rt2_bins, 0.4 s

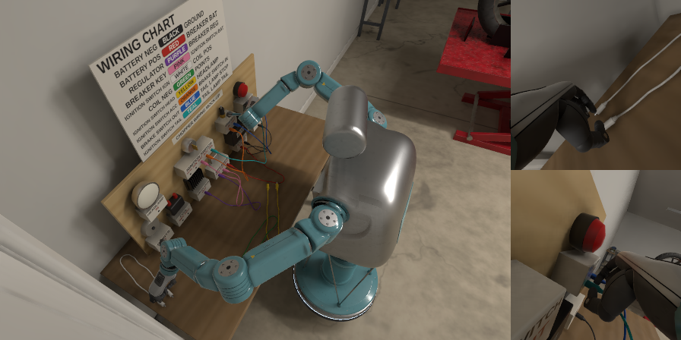R 615 -222 1028, 41 -35 -84, 4 -91 41, 3, tips 19 34 107, 18 58 109, 7 45 62. L 514 593 834, -5 0 -100, -14 -99 0, 10, tips 18 -29 106, 18 -65 108, 6 -44 74. Base. Camera 15 678 1927, 35 -52 -78, -87 -49 -6

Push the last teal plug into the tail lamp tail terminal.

0 128 128 128 128 128 128 223 127 123 128 127 134 127 128 126 133 128 128 128 128 128 128 228 128 128 128 128 128 128 128 128 128 128 128 128
